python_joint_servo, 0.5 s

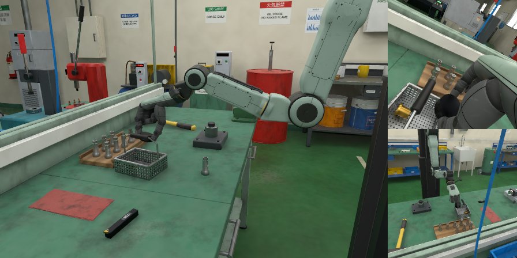R joints -6 7 105 -6 -63 21, 669 66 934, 22 14 -97, 96 -21 19, 26, tips 21 25 149, 19 86 150, 8 54 76, -13 52 68. Torso joints 723. Camera 256 888 1235, 27 -91 -30, -96 -28 0
arm.servo_j([-0.099, 0.125, 1.824, -0.103, -1.103, 0.364])
arm.gripper.move(0.026)
arm.move_thumb(0.021, 0.025, 0.149)
arm.move_index(0.019, 0.086, 0.150)
arm.move_middle(0.008, 0.054, 0.076)
arm.move_ring(-0.013, 0.052, 0.068)
torso.move(0.723)

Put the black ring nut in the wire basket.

arm.servo_j([-0.116, 0.096, 1.690, -0.003, -0.904, 0.401])
arm.gripper.move(0.011)
arm.move_thumb(0.021, 0.035, 0.147)
arm.move_index(0.020, 0.077, 0.148)
